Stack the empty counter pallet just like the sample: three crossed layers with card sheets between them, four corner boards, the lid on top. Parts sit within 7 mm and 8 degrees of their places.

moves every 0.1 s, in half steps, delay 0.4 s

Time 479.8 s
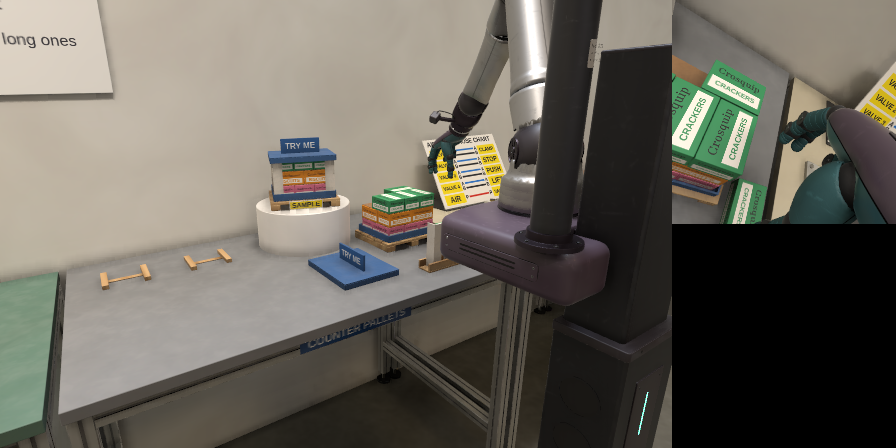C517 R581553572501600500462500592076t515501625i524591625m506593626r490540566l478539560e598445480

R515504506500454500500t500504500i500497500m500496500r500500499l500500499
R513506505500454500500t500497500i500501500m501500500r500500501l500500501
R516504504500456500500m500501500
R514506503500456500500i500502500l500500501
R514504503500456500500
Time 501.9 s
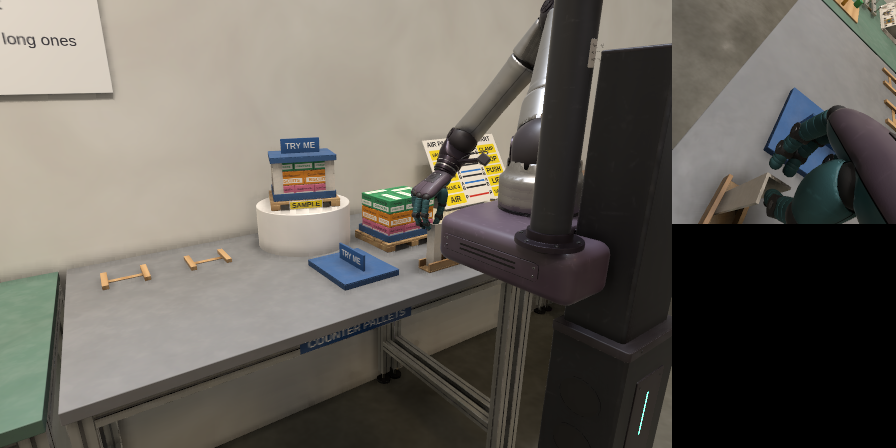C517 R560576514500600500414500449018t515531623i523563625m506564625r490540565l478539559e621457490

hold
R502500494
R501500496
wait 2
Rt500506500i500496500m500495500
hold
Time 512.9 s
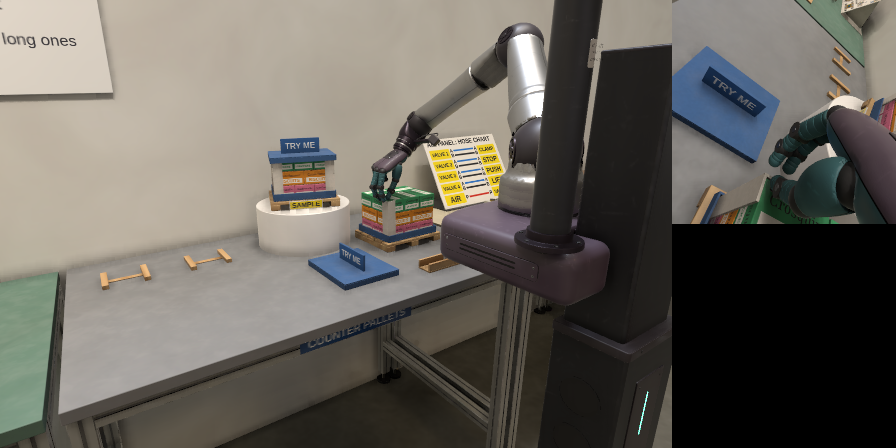C517 R536566552495600500412496453006t515545623i525565626m507567626r490543556l479542551e606471507

R504504500
hold
R506504502
hold
hold
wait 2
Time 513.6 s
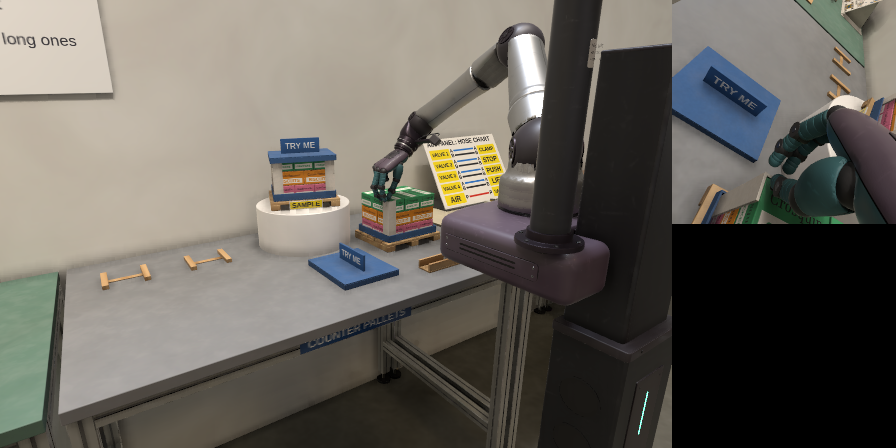C517 R537566552495600500412495453005t515546623i525565626m507567626r490543556l479542551e606471507

R504498500
R504492500
R503480499
R501470498
R501458498i499501500m499500500
R501454498
R501464498i499502500
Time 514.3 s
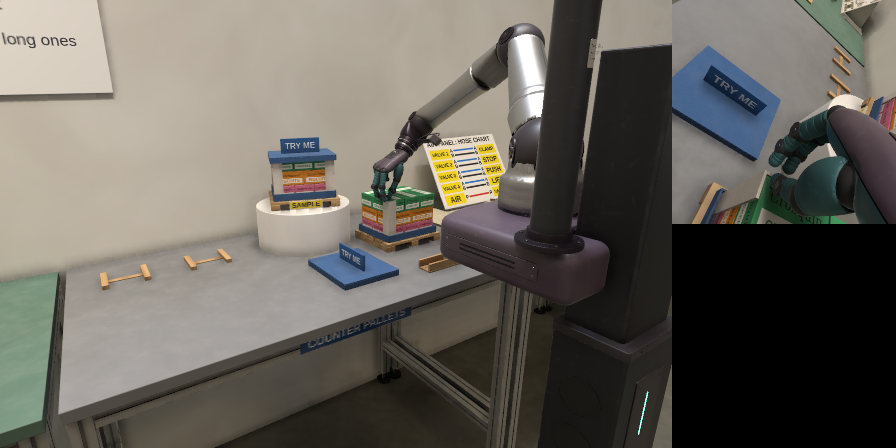C517 R538566553495600500412496453007t515544624i525565626m507567626r490543556l479542551e606470507

Ri499501500m499501500
Ri499501500
Ri499500500m499500500
R501498498i499500500m499500500
Ri499500500
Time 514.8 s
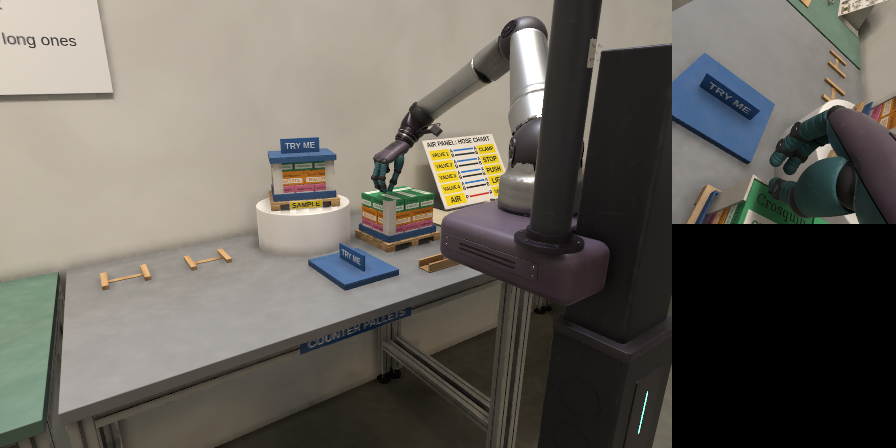C517 R538558553495600500412496453010t515542624i524567626m506567626r490543556l479542551e606467504

R503498497t500486500i501498499m501498499r500498510l501498508
R507498492
R514500486501498498500
R521500478i501500500
R537500467l500500501
R555502453499498497500
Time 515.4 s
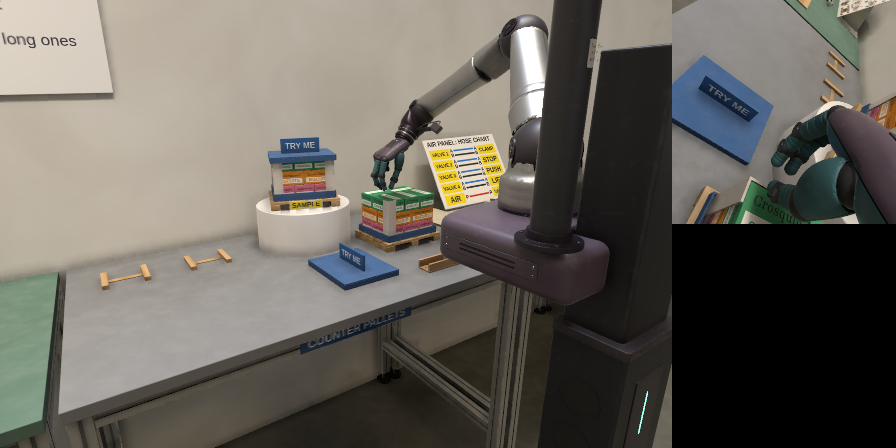C517 R538558553495600500412496453018t515533624i523565625m506566625r490541564l479540557e606467504

R571502440499498497500
R579502432500498496500
R582504429500498496500
R581506431
R578514434499496497500
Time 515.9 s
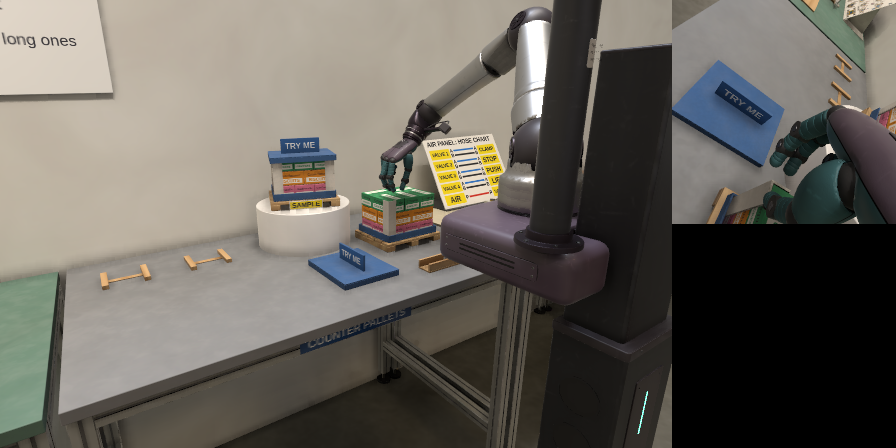C517 R546558546496600500413497451022t515528624i524565625m506566625r490541566l479540559e611462499

R574520439500496496500
R566528442
R557532449
R547534456
R539530466
